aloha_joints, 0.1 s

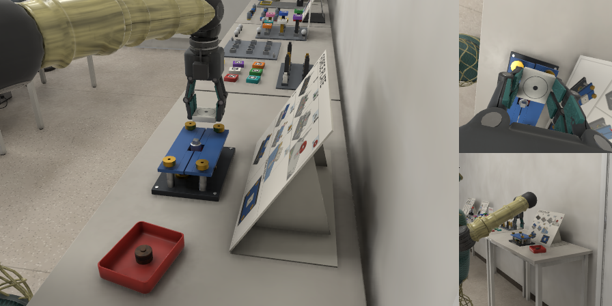R joints 115 10 73 81 117 82 -15, 772 149 949, 1 2 -100, 99 -17 0, 55. Torso joints 463. Base. Camera 822 -769 1358, 1 87 -50, 100 0 1
[2.011, 0.174, 1.279, 1.413, 2.036, 1.430, -0.259, 0.49, 0.463, 0.000, 0.000, 0.000]

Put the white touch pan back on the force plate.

[2.029, 0.262, 1.267, 1.514, 2.029, 1.426, -0.253, 0.41, 0.463, 0.000, 0.000, 0.000]
